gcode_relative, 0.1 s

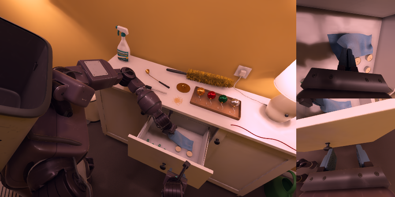R 662 -221 150, 50 49 -71, 71 -71 1, 56. L 792 55 71, 49 -3 -87, 52 -79 32, 2. Camera 360 -423 972, 31 64 -71, 93 -36 8

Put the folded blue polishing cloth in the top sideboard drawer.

T1 G91 G1 X0.0 Y0.1 Z0.0
T2 G91 G1 X1.1 Y-0.7 Z4.1 A-1.2 B-3.2 C-1.2 S0.0
